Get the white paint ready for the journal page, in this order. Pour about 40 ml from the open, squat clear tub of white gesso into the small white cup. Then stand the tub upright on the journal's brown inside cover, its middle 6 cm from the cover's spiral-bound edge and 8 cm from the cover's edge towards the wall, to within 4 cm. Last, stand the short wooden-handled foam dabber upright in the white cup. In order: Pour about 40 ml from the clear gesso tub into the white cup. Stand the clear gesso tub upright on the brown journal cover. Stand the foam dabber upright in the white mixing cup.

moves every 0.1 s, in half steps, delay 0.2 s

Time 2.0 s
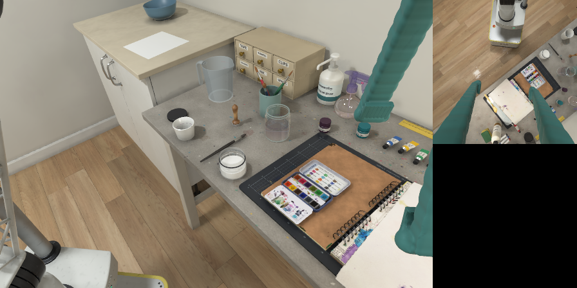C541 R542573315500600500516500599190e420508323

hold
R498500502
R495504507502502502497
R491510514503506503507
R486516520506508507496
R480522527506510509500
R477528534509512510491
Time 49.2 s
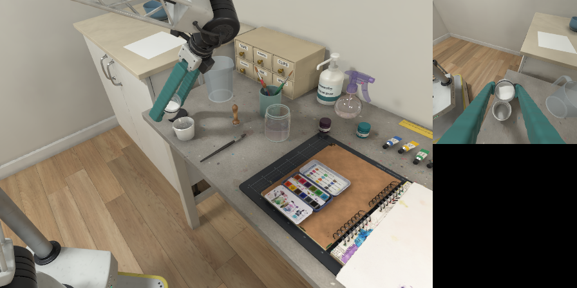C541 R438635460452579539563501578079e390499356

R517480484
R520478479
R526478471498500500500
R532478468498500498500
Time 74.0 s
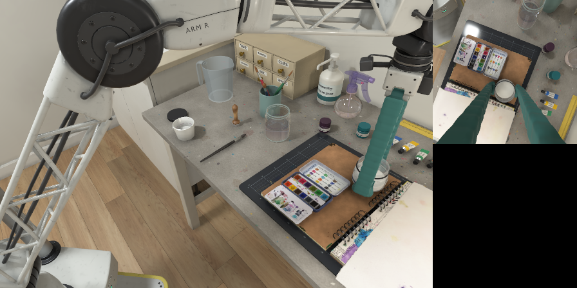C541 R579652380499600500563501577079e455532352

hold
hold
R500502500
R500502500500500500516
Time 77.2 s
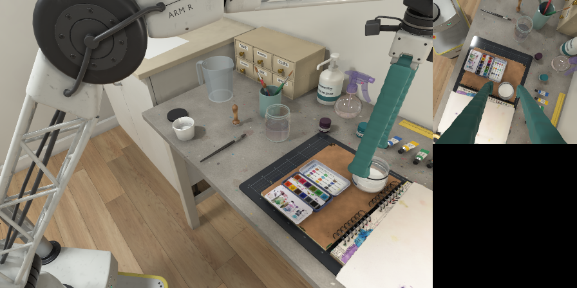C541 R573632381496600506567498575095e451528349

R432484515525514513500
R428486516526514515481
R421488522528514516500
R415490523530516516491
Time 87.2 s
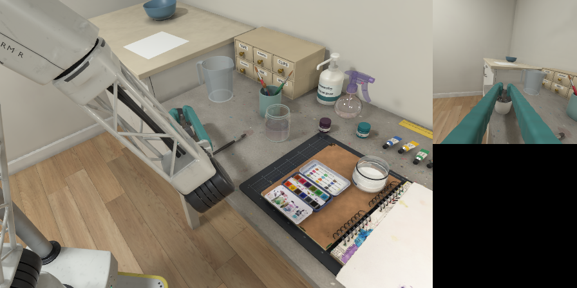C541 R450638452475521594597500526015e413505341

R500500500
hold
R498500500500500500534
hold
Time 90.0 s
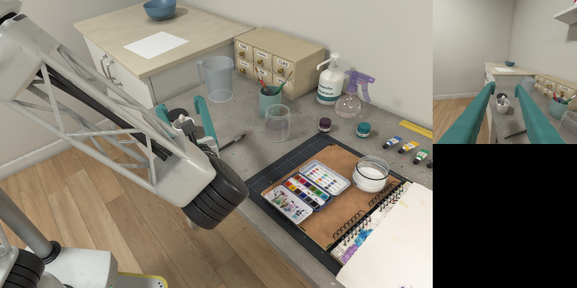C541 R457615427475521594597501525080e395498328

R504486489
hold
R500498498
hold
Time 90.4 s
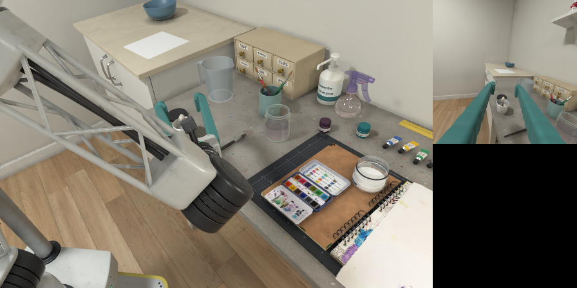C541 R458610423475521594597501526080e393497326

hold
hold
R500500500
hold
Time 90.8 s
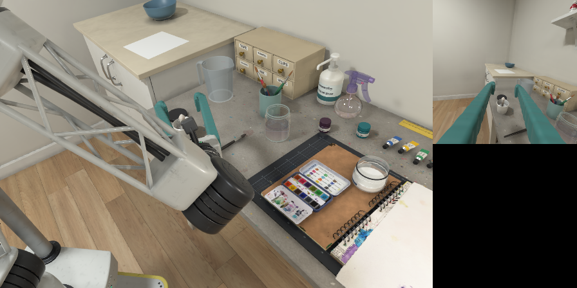C541 R458610422475521594597501526080e393497326

hold
hold
hold
hold
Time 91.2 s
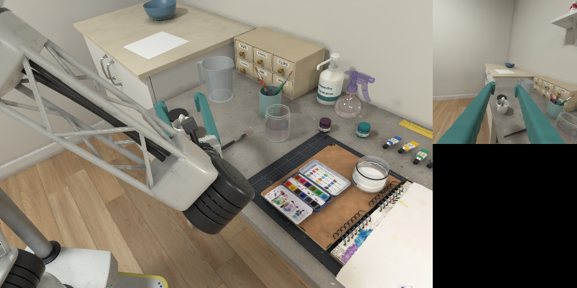C541 R458610422475521594597501526080e393498326

hold
hold
hold
hold
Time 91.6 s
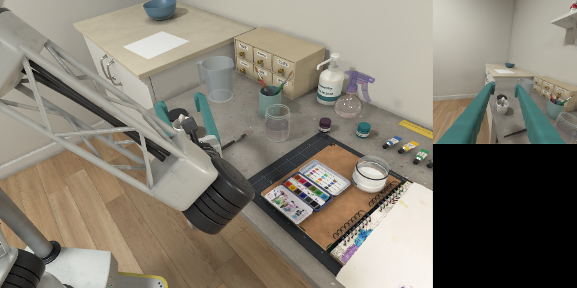C541 R458610422475521594597501526080e393498326

hold
hold
hold
hold
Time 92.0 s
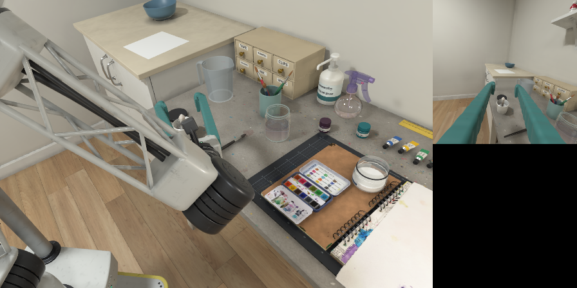C541 R458610423475521594597501526080e393498326

done
